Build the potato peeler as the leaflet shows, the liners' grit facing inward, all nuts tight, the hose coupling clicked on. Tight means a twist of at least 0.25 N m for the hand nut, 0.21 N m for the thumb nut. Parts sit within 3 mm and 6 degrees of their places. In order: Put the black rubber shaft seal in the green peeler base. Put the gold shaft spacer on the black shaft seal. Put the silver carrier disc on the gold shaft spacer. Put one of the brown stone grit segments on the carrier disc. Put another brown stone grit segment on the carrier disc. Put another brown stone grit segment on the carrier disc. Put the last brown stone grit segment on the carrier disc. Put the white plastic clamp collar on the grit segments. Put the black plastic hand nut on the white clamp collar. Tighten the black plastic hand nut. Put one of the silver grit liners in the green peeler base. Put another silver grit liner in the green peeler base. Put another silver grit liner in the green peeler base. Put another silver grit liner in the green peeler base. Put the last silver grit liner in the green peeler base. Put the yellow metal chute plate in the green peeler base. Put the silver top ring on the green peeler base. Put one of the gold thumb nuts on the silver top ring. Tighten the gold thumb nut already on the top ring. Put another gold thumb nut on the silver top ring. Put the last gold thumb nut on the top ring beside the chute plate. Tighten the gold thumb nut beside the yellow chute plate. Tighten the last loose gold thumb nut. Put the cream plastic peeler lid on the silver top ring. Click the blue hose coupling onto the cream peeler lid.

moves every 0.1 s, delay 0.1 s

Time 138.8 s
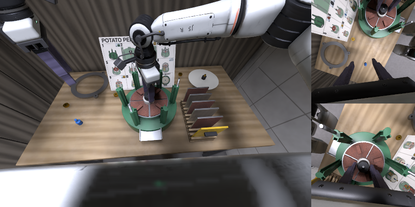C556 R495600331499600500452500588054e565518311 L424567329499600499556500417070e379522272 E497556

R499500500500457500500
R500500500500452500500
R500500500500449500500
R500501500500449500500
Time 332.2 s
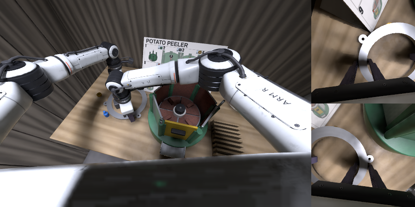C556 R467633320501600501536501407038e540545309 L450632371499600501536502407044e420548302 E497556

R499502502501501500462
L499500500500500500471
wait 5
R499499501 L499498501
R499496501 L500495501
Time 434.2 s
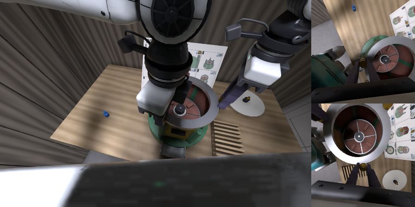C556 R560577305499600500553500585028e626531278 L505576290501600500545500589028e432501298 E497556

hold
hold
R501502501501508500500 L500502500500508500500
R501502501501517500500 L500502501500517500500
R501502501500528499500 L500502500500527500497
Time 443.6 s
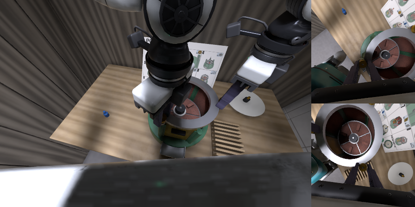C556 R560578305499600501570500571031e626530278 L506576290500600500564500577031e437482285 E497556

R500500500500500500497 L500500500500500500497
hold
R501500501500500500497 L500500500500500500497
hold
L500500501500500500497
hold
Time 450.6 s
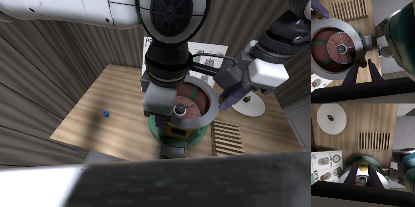C556 R559578306501600499483500401037e627526276 L507576290499600500492500400037e432506300 E497556

R499500500500449500500 L500500500500449500500e500485493
R499500500500449500500 L500500500500449500500e500485493
R500501500500449500500 L500500500499449500500e501485493
R500501500500449500500 L500500500500449500500e501485492
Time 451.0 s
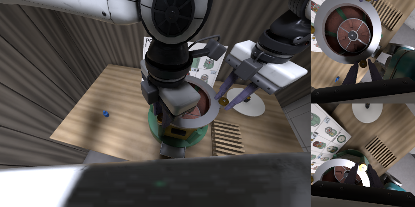C556 R559578305501600501557500418037e627527277 L507576291499600500564500424037e432499297 E497556

R500500500499449500500 L500500500500450500500e502484491
R499500500499449500500 L500500499500450500500e502484490
R499501500500449500500 L500500500500449500500e503483490
R500501500500449500500 L500500500500449500500e503483489
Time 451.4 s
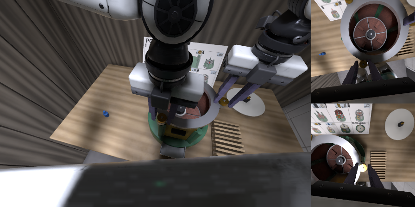C556 R559577305500600501598500481037e627529277 L506576291500600499600500490037e434491292 E497556

R500501499500449500500 L500500500500450500500e504483488
R500501499500454500500 L500500500500455500500e504485489
R501500500500461499500 L500499500500461500500e503486490
R501500500500470499500 L500500500500470499500
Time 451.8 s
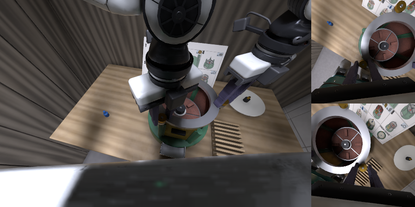C556 R560578305499600501587500550037e627530278 L506576290500600499582500558037e436485288 E497556

R501500500500479500500 L500500500500480500500
R501500500500489500500 L500500500500490500500
hold
hold
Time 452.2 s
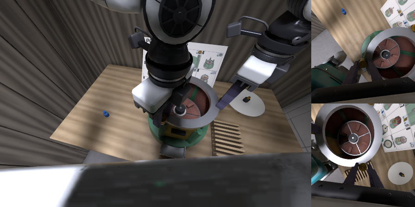C556 R561578305499600501570500571037e627530278 L505576290501600499564500577037e436483286 E497556

L500500500500500500500
hold
hold
hold
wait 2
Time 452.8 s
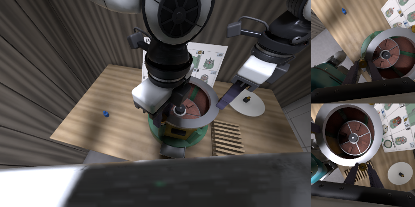C556 R561578305500600501570500571037e627530278 L505576290501600500564500577037e436483286 E497556

hold
R500501500500500500497 L500500500500500500497
hold
R500500500
R500500500500500500497
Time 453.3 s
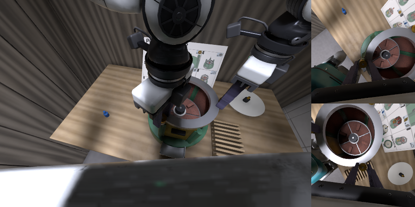C556 R561578305500600501570500571034e627531278 L505576290501600500564500577033e436483286 E497556

L500500500500500500497
R500500500500500500497
L500500500500500500497
R501500501500500500497
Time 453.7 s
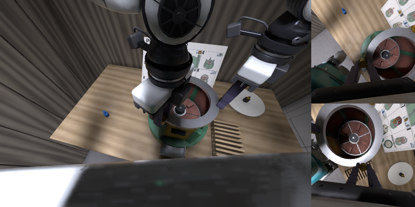C556 R560578305499600501570500571029e627531278 L506576290501600500564500577028e436483286 E497556

L501500500500500500497
R501500501500500500497
R501500501501500500497
hold
hold
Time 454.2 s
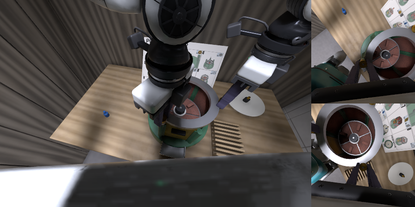C556 R560578304499600501570500571028e627531278 L506576290501600500564500577028e436483286 E497556

L500500500500500500497
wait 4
R501500501500508499500 L500500501500507500500
R501500501500517499500 L500500501500516500500
R501500501500527500500 L500500501500526500500
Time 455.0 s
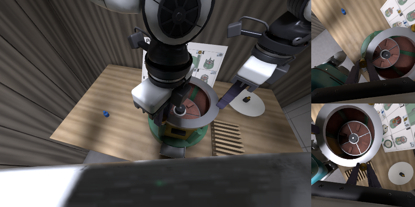C556 R560578304500600501576500565028e626530278 L505576290501600500569500572028e436485287 E497556

R501500501500535500500 L501500501500535500500e496511509
R501500501500543500500 L501500500500543500500e496513510
R501501501500549500500 L501500500500548500500e495516511
R501501501500552500500 L500500500500551500500e495518512
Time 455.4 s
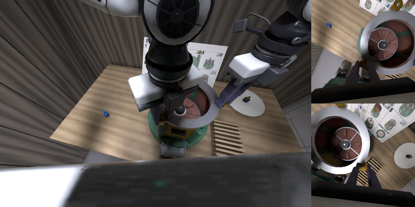C556 R560578304500600501599500515028e627530278 L506576291500600500597500523028e434491292 E497556

R501501501500552499500 L500500500500551500500e496518511
R501500501500552499500 L500500500500551500500e497517510
R501500501500552500500 L500500500499551500500e498517509
R502500501501552500500 L500500500499551500500e498517509
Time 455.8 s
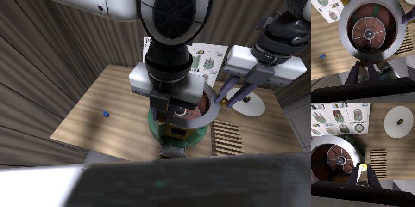C556 R559578305501600500581499442028e627528277 L507576291500600500586500448028e432498296 E497556

R502500501500552499500 L500500500500551500500e499516508
R502500501500552499500 L500500500500551500500e499515507
R502500500500552500500 L500500500500550500500e500515507
R502501500500552500500 L500500500500550500500e500514506
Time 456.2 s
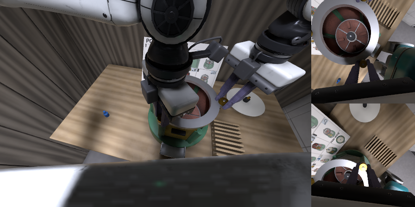C556 R558578306501600500517500401028e627527277 L507576290500600499525499403028e432505300 E497556

R502501500500552499500 L500500500500551500500e500514506
R501501500500552499500 L500500501500551500500e500514505
R499501501500552500500 L500500501500551500500e501513505
R499501501500552501500 L500500501500551500500e501513504
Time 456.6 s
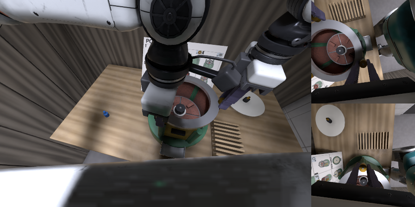C556 R559578306501600499443500418028e627525277 L507576290499600500451499413028e432511302 E497556

R499501502501551500500e501495498 L500500501500551500500e501513504
R499501502501551500500e500495499 L500500501500551500500e501513504
R500501502500552500500e500496499 L500500501500551499500e501511503
R500501503500552500500e500497499 L500500501500551499500e500511503
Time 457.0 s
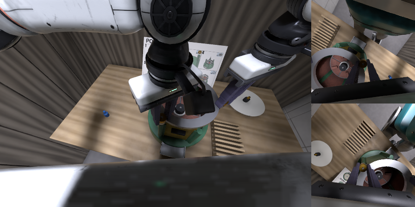C556 R560578306500600498402500480028e627524276 L507576289499600500404499473028e433517304 E497556

R500501503501552499500e500497499 L500500501500551500500e501511503
R501501503501552499500e500497499 L500500501500551500500e502511502
R501501502501552499500e500497499 L500500501500551500500e502510502
R501501502500552499500e500497499 L500500501500551500500e502510503
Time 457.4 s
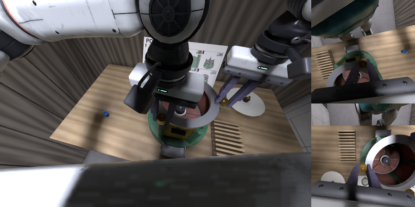C556 R560577306499600499416500555028e627522276 L506576289500600501412500548028e434521305 E497556

R502501502500550500500e500497499 L500500501500550500500e502510502
R502501502500546500500e500497499 L500500501500545500500e501508502
R502501501500540499500 L500500501500539500500e501507501
R501501501500531499500 L501501501500530500500e501505501
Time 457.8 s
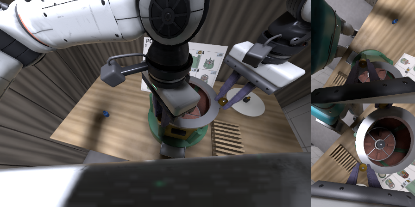C556 R560578306498600500473500596028e627522275 L506577289500600500465500594028e435526305 E497556

R502501501500521499500 L501501501500521500500
R502501501500511500500 L501501501500511500500
hold
hold
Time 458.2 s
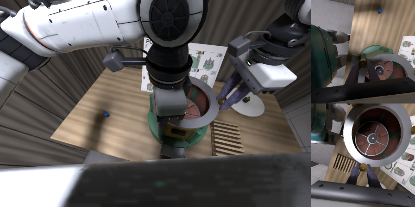C556 R561578305498600500499500600028e628521275 L506577289500600500491500600028e435527306 E497556

R502501500500500499509 L501501501500499500509
hold
hold
R501501501
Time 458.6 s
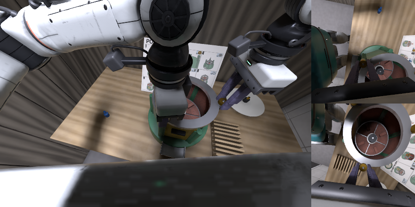C556 R561578305499600501500499600037e627521275 L506577290500600500491500600037e435527306 E497556

R500501501499500500500 L500500500500500500500
hold
hold
hold
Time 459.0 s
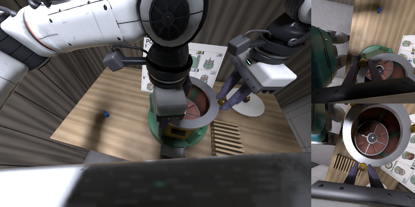C556 R561578305499600500500500600036e627521275 L506577290500600500491500600037e435527306 E497556

R500501500500492500500 L500500500500492500500
R500500500500483500500 L500500500500483500500
R500500499500473500500 L500500500500474500500e496484497
R499500499500465500500 L500500500500465500500e495477496
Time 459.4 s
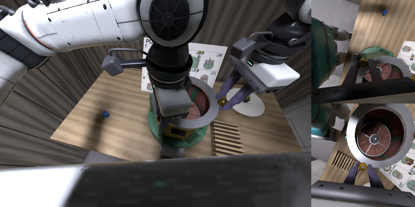C556 R561578306499600500476500597037e627521275 L506577289500600500468500595036e434523305 E497556

R499500499500457500500 L500499500500457500500e496482496
R499500500500452500500 L500499500500452500500e497488497
R500500500500450500500 L500500500500450500500e498489497
R500500500500449500500 L500499500500449500500e498488497
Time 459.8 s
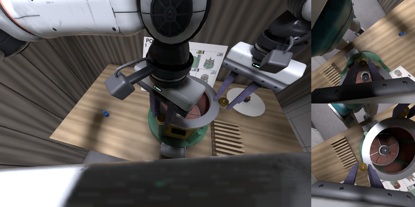C556 R560578306499600499419500559037e627523276 L507576289500600501414500551037e433516303 E497556

R500500500500449500500 L499500499500449500500e498489497
R500500501500449500500 L500500500500449500500e498488496
R500500501500449500500 L500500500500449500500e499487496
R500500500500449500500 L500500500500449500500e499493498
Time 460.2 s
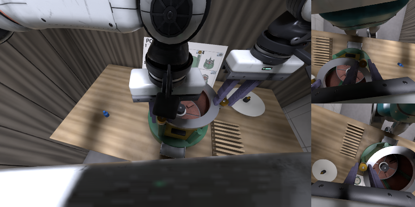C556 R560578307500600499401500486037e627524276 L507576289499600500403500476037e432511302 E497556

R500500500500449500500 L500500500500450500500
R501501500500449500500 L500500500500450500500
R501500500500449500500 L500499500500449500500
R500500499500449500500e500501499 L500500500500449500500e499486494
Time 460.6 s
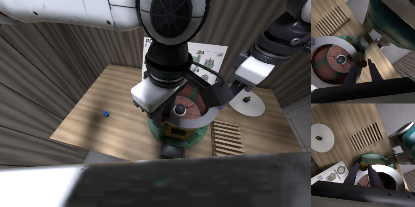C556 R559578306501600499439500420037e627526276 L507576290499600500447500415037e432508301 E497556

R499500500500449500500 L500500500500449500500e500484493
R500500500500449500500 L500500500500449500500e501484493
R500500500500450500500 L500500500500449500500e501485493
R501500500500450500500 L500500500500449500500e501485492
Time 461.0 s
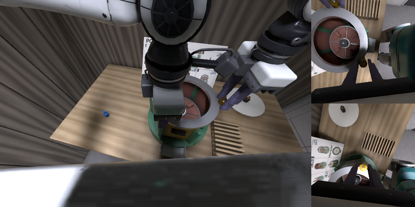C556 R559578306501600500512500401037e627526276 L507576290499600500521500402037e432501297 E497556

R500500500500449500500 L500500500500449500500e501484492
R500500500500449500500 L500500500500449500500e502484491
R500500500500449500500 L500500500500450500500e502484490
R500500500500449500500 L500500500500450500500e503484490
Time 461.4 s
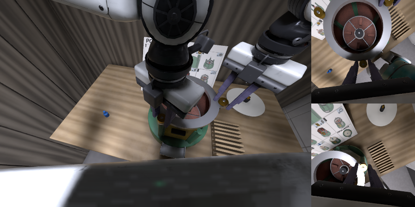C556 R559577305501600501578500437037e627528277 L506576291499600500583500445037e433493293 E497556

R500500500500449499500 L500500500500449500500e503483489
R500500500500449499500 L500500500500449500500e504482488
R500500500500449500500 L500500500500449499500e505482487
R500500500500450500500 L500500500500450499500e505483486
